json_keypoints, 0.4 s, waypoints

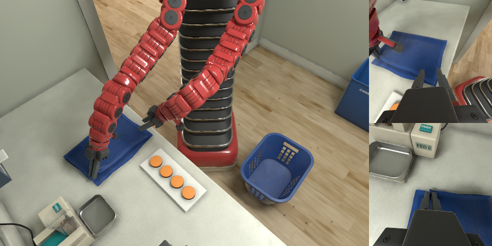R 692 -479 930, 45 -34 -83, -60 -80 0, 5. L 507 -291 998, -20 -65 -73, -96 30 0, 30. Camera 1108 -83 1846, -58 -4 -81, -1 100 -5
{"right": {"points": [638.2, -439.1, 1029.6, 699.7, -469.2, 930.2, 684.4, -489.5, 930.2]}, "left": {"points": [531.0, -212.6, 1085.5, 483.0, -283.6, 997.8, 531.2, -298.5, 998.0]}}

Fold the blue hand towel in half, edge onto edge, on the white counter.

{"right": {"points": [637.9, -440.1, 1044.8, 698.2, -472.4, 945.8, 686.1, -488.4, 945.7]}, "left": {"points": [530.9, -213.3, 1085.7, 482.8, -284.0, 997.8, 531.0, -299.0, 997.9]}}
